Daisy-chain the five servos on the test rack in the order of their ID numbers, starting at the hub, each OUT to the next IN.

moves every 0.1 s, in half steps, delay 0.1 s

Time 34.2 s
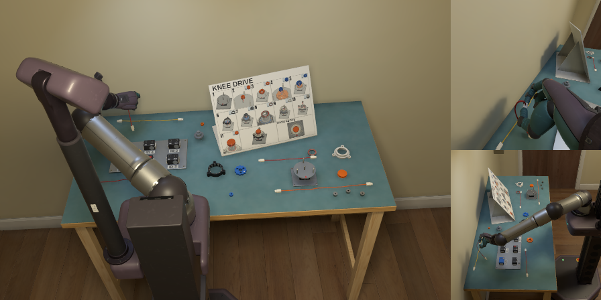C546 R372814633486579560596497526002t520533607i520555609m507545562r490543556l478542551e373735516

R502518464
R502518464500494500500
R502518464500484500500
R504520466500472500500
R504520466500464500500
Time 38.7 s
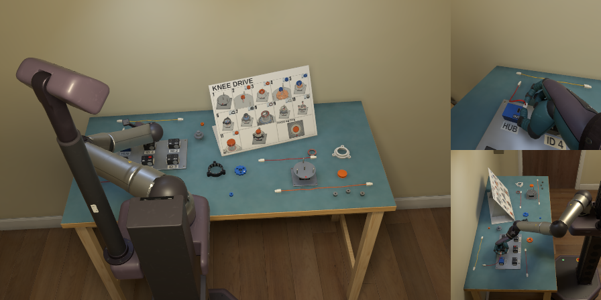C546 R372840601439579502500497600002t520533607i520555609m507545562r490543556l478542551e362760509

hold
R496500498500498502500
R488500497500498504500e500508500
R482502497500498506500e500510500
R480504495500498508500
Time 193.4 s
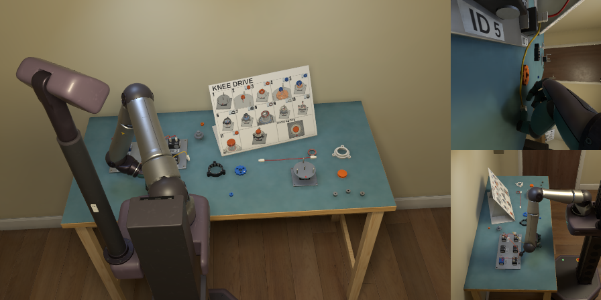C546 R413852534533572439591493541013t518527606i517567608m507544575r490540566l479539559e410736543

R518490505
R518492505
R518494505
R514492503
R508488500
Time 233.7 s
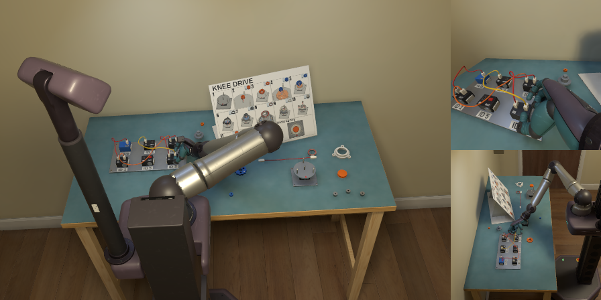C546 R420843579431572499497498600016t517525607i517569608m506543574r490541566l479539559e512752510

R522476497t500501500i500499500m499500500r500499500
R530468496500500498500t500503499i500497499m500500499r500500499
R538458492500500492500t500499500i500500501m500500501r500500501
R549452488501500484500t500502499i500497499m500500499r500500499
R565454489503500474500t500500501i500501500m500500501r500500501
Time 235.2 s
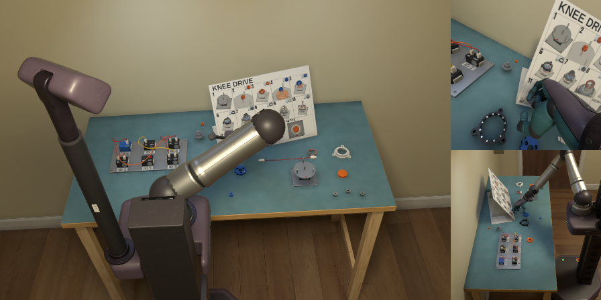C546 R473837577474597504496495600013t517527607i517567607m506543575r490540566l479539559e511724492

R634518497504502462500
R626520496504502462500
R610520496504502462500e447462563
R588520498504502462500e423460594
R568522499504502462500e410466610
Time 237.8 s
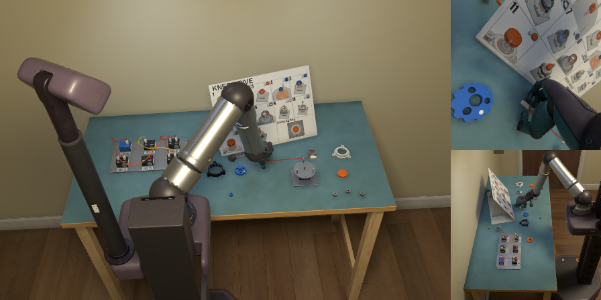C546 R512854576526596508496493600012t516528606i517567607m506543575r490540566l479539559e490722521

hold
R500504500
R500504500i500495500
hold
Rt501502501i500495500
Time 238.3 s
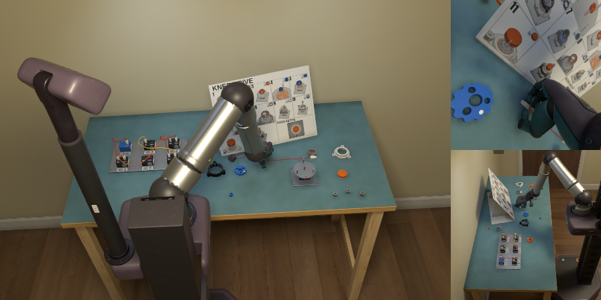C546 R512854576526596507496493600006t516531606i518561608m506543575r490540566l479539559e490722521

Rt501503501i500495501
hold
hold
Rt502503498i501496498m500500499r500500499l500500499
Rt502509495i502492494m500500497r500500497l500500498
Rt502513493i502488492l501500497
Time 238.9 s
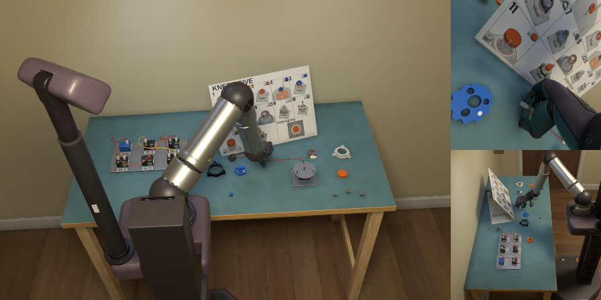C546 R512854577526596508496493600002t517533606i518557608m506543574r490540566l479539559e490722521

Ri502488493m500500497r500500497
Ri500487493m500500497r500500497l501501497
Rt502513493i496488494m500500497r500500497
Rm500500497r500500497l500500498
Rt503513493m500500497r500500497l500500498
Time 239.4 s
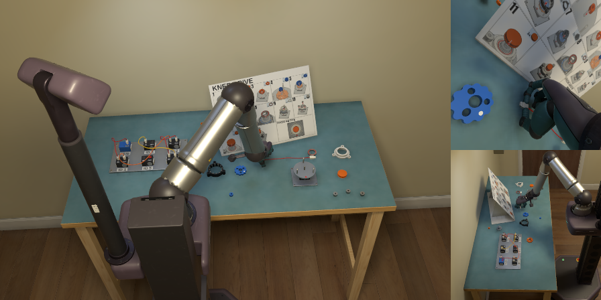C546 R511854577525596508496493600000t516534606i522556607m506543569r490540561l479540555e490722521

hold
Rm500500497r500501497l500501498
hold
hold
R498500496t503512493i503488493m500501498r499501499l500501499
R496494496
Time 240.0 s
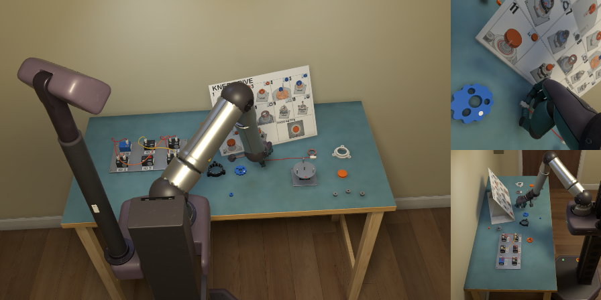C546 R511854577525596508496493600001t517534606i518557608m506543565r491541557l479540552e490722521

R490484494500496500500t503511494r499501499
R484474491500492500500t502510495i502490495m500501499r500501499l500501499
R473464483500488500500t501506497i501493497
R463462470500486500500t500504498i501495498r500501499
R452468456500484500500
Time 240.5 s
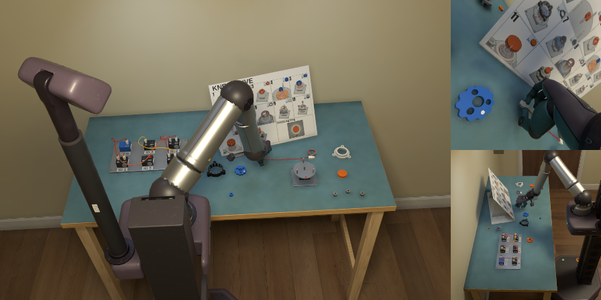C546 R509851575525596508493493599002t518534606i518557608m506545563r490542556l478542551e490718519

R443480439500484500500
R437492429500486500500
R438496423500486500500
R438500423500486500500
R440500423500484500500t500505497i501494497
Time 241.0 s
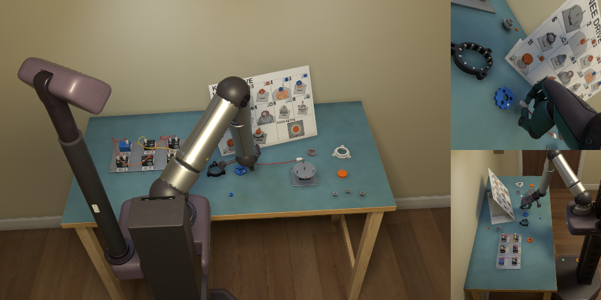C546 R498847564524596511482493598002t518534606i519557608m506545563r490543556l478542551e487712515

R443510429500484500500i501495497
R449520437500486500500t500504497
R460530452500486502500
R472532467500486502500
R485528481500486500500
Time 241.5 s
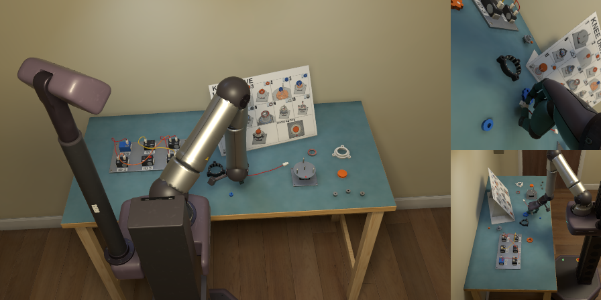C546 R486849550523596514471493596002t518534606i519557608m506545563r490543556l478542551e488713515

R491522488500486500500
R494514494500490500500
R498508496t500503498i500496498
Rt500501499i500498499
Rt500499500i500501500
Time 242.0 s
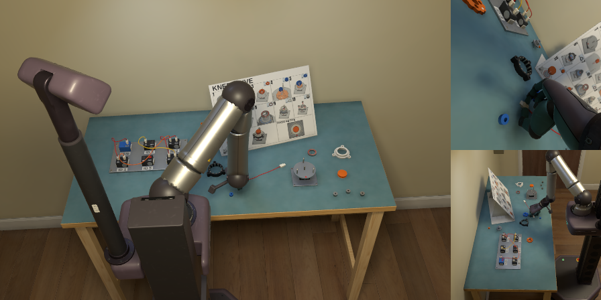C546 R484854548522596516464493593002t518534606i519557608m506545563r490543556l478542551e491717517

Rt500497500i500503500
R498502498t500494500i500505500
Rt499491500i498513500m500499505r500498503l500499501
Rt499490500i498514499m500498507r500498506l501498505
Rt499488502i498512500m500498507r500499505l500498504
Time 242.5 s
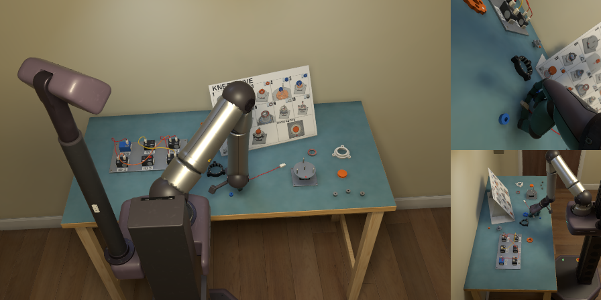C546 R484854548522596516463493593009t517529605i518563608m506545564r490542556l478542551e491718517

Rt500491502i500503500m500500506r500500503l501498506
Rt500493501i500498500m500500505r500500502
Ri501496500r500500502l501499504
Rt501497500i500497500m500500502r500500502
Rt502498500r500500502
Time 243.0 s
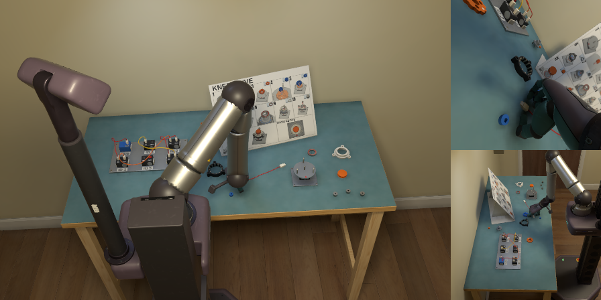C546 R484854548522596516463493593023t516520606i517572607m506543573r490541562l479539557e491717517

Rt502499500r500500502
Rt502500500r500500502
Rt503500500
Rt503501500r500499501
hold
Rt503502500
Rt502502501
R498498498
R498492500
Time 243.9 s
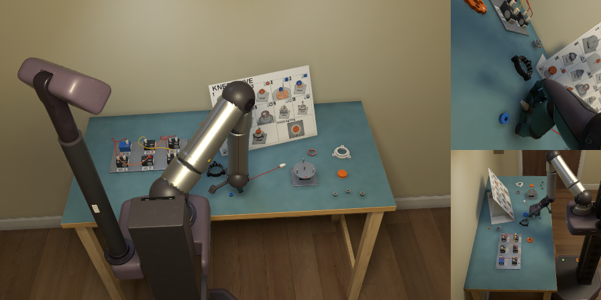C546 R484854548522596515463493593019t518522605i517569607m506543574r490540566l479539559e491717517

R500484500t501501501
R500474500
R510464502502500496500t498501500i500499500
R524458509504498490500t499505499i501495499m500500499r500501499l500500499
R547460520507498482500t498502500i500499500m500501500r500501500l500501500
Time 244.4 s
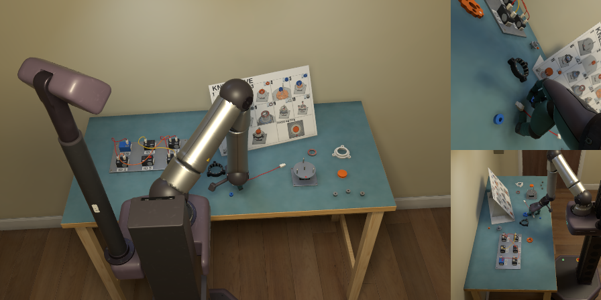C546 R485850548522596516463493593018t518523607i517569607m506543574r490540566l479539559e490714515

R571470532509496476500t500506498i501495498m500500498r500500499l500501499
R588482540511496473500t499500500i500499500m500500501r500500501l500500501
R598492545513496473500t501504499i501495499m500500499r500500499l500500499
R600496543513498473500t500499501i500500501m500500501r500500501l500500501
R600496543513498473500i499502501
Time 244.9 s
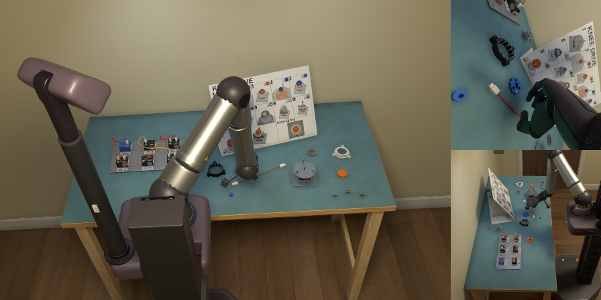C546 R502845556538590524460493591010t517528606i518564606m506544573r490540565l478539559e488711514

R600498543513498471500i499503501
R598500543513498471500e521536511
R590506541513496471500
R576508534515496471500
R561510525513498473500
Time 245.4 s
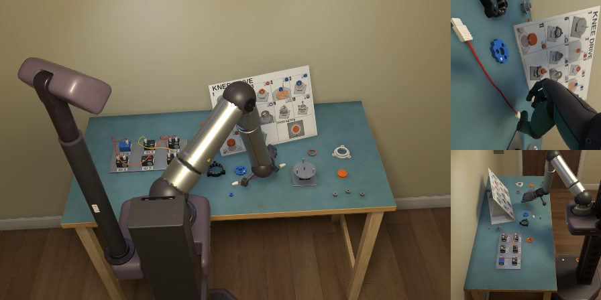C546 R523845566554578532456493590013t517527606i517566607m506543574r490540566l478539560e492718516

R543510516513498475500
R529508511511498481500
R518504505507498486500
R508502502
R502500500
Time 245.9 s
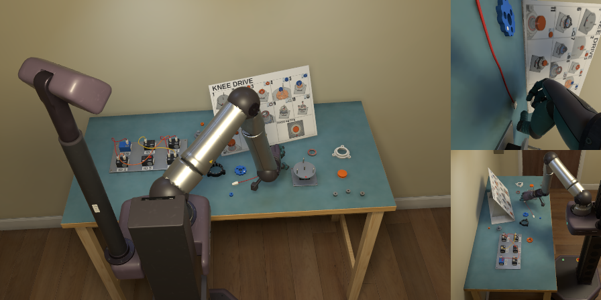C546 R531846569564566539454493588013t517527606i517566607m506543574r490540566l478539560e495725519

hold
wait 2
R498506498
R496514498502502500500
R494522500
R494522500
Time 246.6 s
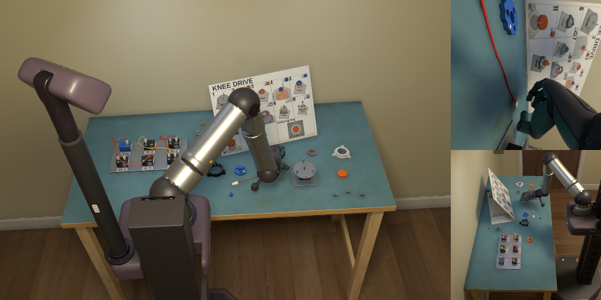C546 R532847569565566539454493589013t517527606i517566607m506543574r490540566l478539560e495727520

R496522498
R498522498
R498520498
R498516498
R498508498
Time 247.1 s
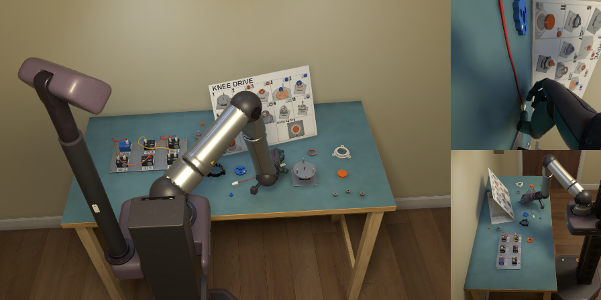C546 R531852569565566539455493589013t517527606i517566607m506543574r490540566l478539560e496732522

hold
Rt502500501
Rt503504501i501495500
Rt502504501
R500504500500500500500
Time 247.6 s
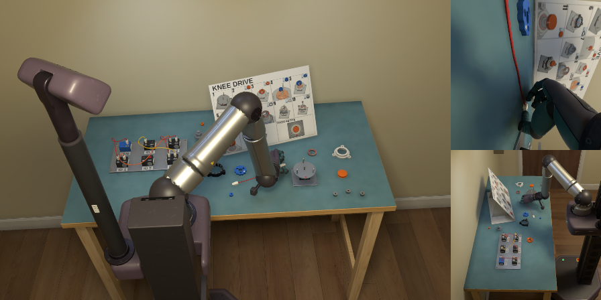C546 R531853569565565538455493589012t515528606i517566608m506543574r490540566l478539560e496732522

R498504500i500495500
Rt502502500
Rt502502500i500496500
Rt502503500i501495500
Rt502504500
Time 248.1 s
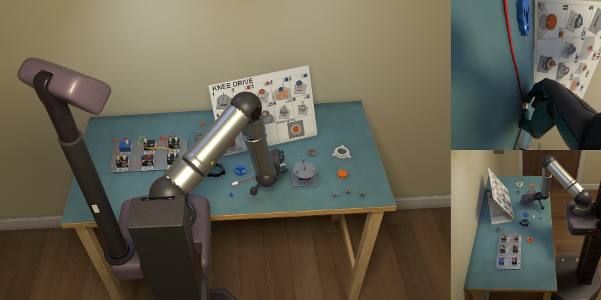C546 R531853570565565539455493589005t516532606i518560608m506543574r490540566l478539560e496732522

Ri501495500
Rt501500501i500499500
Rt502503498i501495497m500500499r500500499l501500499
Rt502508495i502490494m500500497r500500497l501500497
Rt503512493i503486492
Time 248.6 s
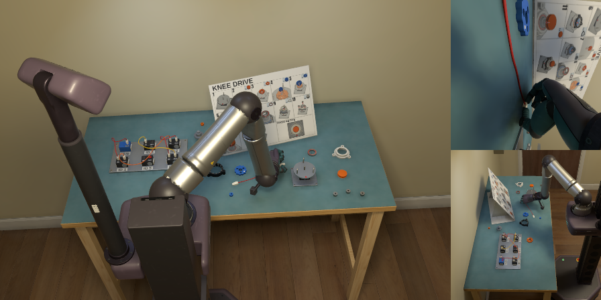C546 R531853570565565539455493589001t517535605i518558607m506543573r490540566l479539559e496732522

Ri502487493m500500497r500500497
Rm500500497r500500497l500500498
Rt502512494m500500497l500500498
Rt501513494m500500497r500500497l500500498
Ri495489494m500500497r500500497l500501498
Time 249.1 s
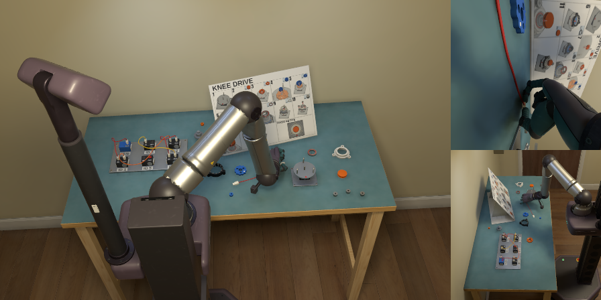C546 R531851571565565539455491589000t517535606i526556607m506544569r490540561l479540556e496731522

hold
Rm500500497l500500498
Rt502506497i496493496m500500499l501500500
Rt501500500i500501500m500500501r500500501l500499501
Rt500498500i501503500m500500502
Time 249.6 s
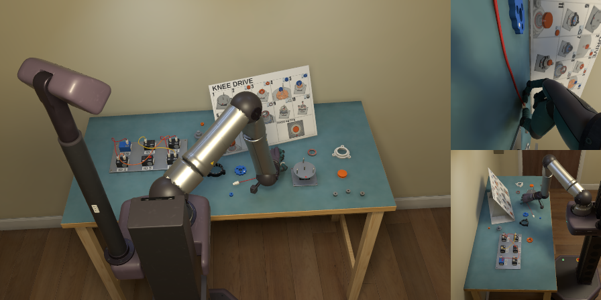C546 R531851571565565539455490589000t516535606i526555607m506544565r490540559l479540553e496731521

Rt500495500i503504500l500500501
Rt500492500i501511501m500500503r500500502l500500502
Rt501491501i497513502m500500505r500501503l501499502
Rt501496500i494515503m500500506r500500504l501499503
Ri492513504r499501503
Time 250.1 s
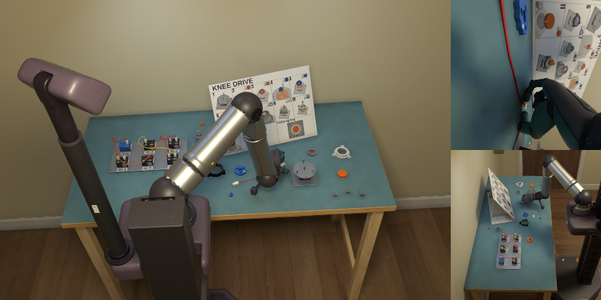C546 R531852569565566539455492589012t516526607i523562605m506543570r491540562l479539556e497732521

R498502500t502501500i491509502m500500503r500500502l500500502
R498496500i495502500r500500502l500500502
R498494500t503503499i501494498m500500499r500500501l500500501
Rt502508497i502488496m500500497r500500498l500501498
Rt502512496i503485495l501500497
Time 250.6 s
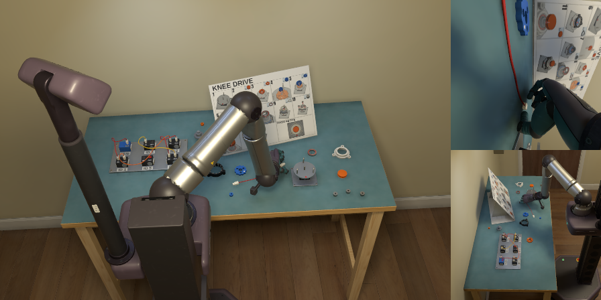C546 R531852569565566538455493589014t517527606i517570607m506543573r490540565l479539559e496732522

Rm500500497r500500497l501500497
Rt500493503i499505503m500500502r500500502l500500502
Rt499490503i498508504m500500504r500500502
Rt499487503i498510504
Rt499494501i499504501r500500502l500500502
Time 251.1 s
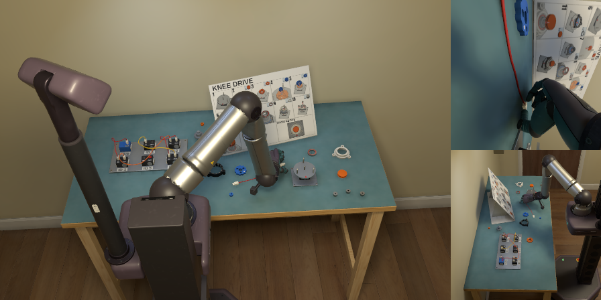C546 R531852569565566538455493589012t517528606i517567607m506543573r490540564l479539558e496732522

Rt500498500
Rt500501500
R500502498
R498504498
hold
R498504500
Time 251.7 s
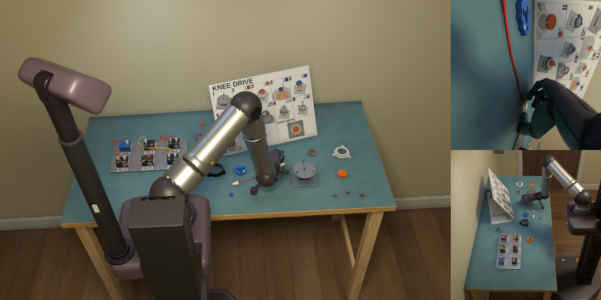C546 R531853569565565538455493589017t516525606i517569608m506543575r490540566l479539560e496732522

hold
Rt502500501
R500502498
Rt503500501
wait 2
R500496500500498500500t504500501
R500492502500494500500t502500501i500499500
R502492504500490500500t502503500i501497499m500500499r500500499l500500499
R504496506502488500500t500507498i501493497m500500497r500500497l501500497
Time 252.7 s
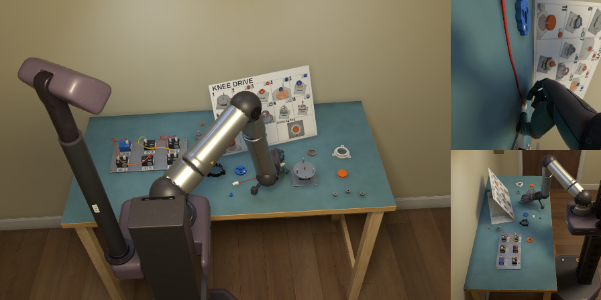C546 R531852570565566539454493588017t517524607i517569608m506543575r490540566l479539560e496731522

R504502504t500509497i501491497
R500508502m500500497r500500497
R500508500500498500500t500497501i499504502m500500502r500500502l500500502
Rl500500502
R498502498t500493503
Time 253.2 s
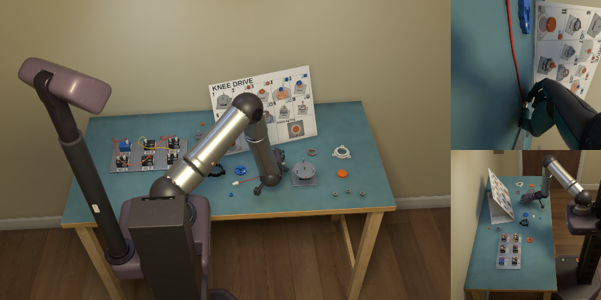C546 R532853571563565543449493586006t517532604i518563606m507543572r490540564l479539558e497733521

Rt501500503i501496501l500500501
Rt501502502i500495501
hold
Rt501503501i500494500
hold
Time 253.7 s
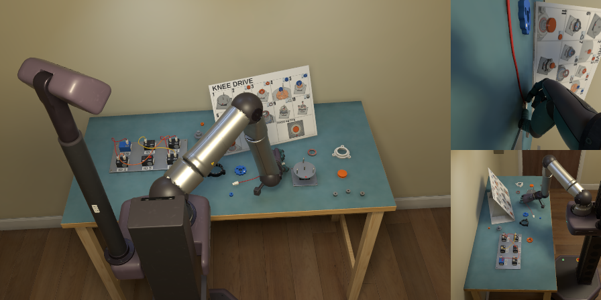C546 R531853571563565543449493586007t516531606i518562608m507543574r490540566l479539560e497733521

Ri501494499
Rt501503500i501494499
Rt501501500i500496500
Rt502502498i501496498m500500499l500500499
Rt502506496i502492495m500500497r500500497l500500497
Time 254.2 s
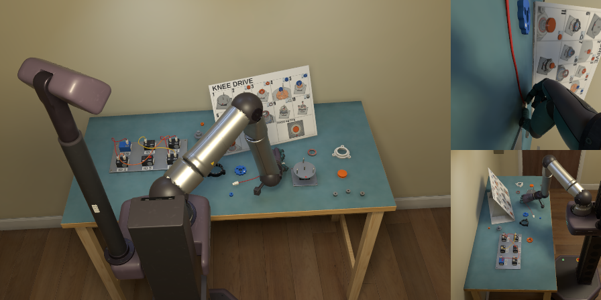C546 R531852571562565543449493585002t516534607i518558609m507543574r490540566l479539560e497733521

Rt502510494i502489493l501500497
Rm500500497
Rt502511495i503488494m500500497r500500497l501501497
Rm500500497
Ri501488493m500500497r500500497
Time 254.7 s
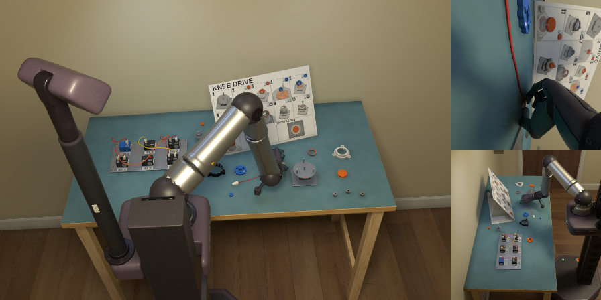C546 R532852572563565543449492585000t518535606i522557608m507543569r491540562l479540555e497733521

Ri496489494m500500497r499500497l500500498
hold
Ri494491495m500500497r500501497l500500498
R497514488t502510494i494492495m500500497r500501498l500501498
R498504494t502509495i496492495
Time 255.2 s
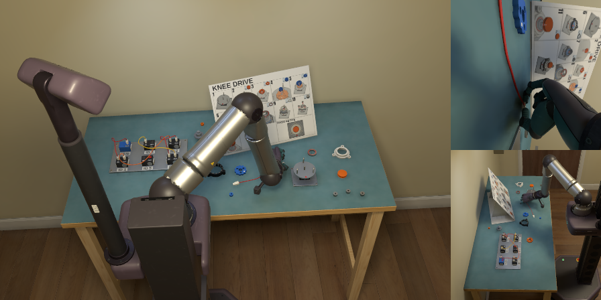C546 R531851571562566543449491586000t516534607i524555608m507544566r490540558l479540553e497732521

Rt501504498i503495497m500501500l500501500
R500494498t499499500i505498499m500500502r500499501l500499501
R500496498t499497500i505501499l500499501
Rt499495502i503503500
Rt500490501i502513500m500500503r500500502l500500502
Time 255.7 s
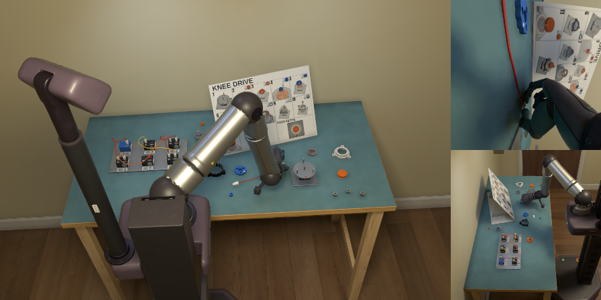C546 R532852571562565543449493586002t516533606i523557608m507544565r490540558l478540552e497732521

Rt501490501i498515500m500500505r500500504l501498503
Rt501496499i495515500m500500506r500499504l501499505
Ri492509500m500500505r500501504
R498494498i496500500m500500504r500501503l500501503
R498488498i498496500r500501503l500500502
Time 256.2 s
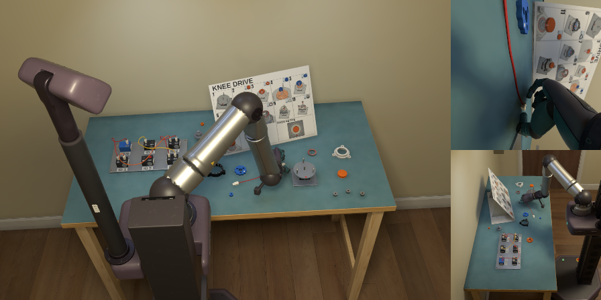C546 R532852571562566543449493586019t517524607i519573607m507543572r490540562l479539557e497732521

R498480498i500495500
R498474498t500501500r500500502l500500501
R498476498
R498480498
R500486498
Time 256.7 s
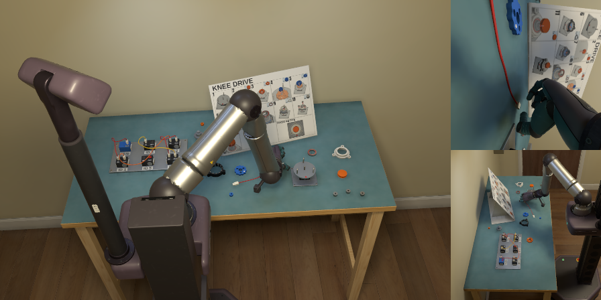C546 R531848571562565543449493586016t517525607i517569607m507543574r490541566l479539559e496729520

hold
hold
hold
R498506498500496502500t500502500i500499500
R498512498498492502500t500501499i500498499r500500499
R500518496498490504500t500503500i500497501r499500500
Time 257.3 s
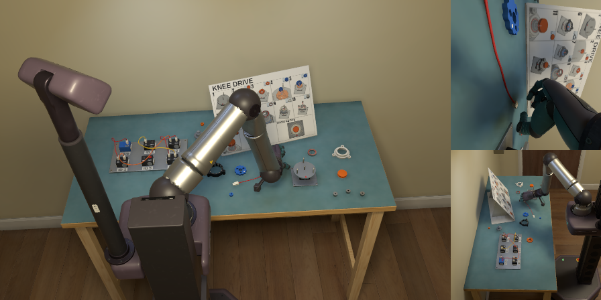C546 R531847571562566543448493585015t517526607i517569607m507543574r490541566l479539559e495727520

R500518496498488504500t500501499i500498500
R500518496498488504500t500501500
R500516498498488504500t500501499i500498499e516516493
R498514498t500499500i500500501
R498510500t500501500i500498500
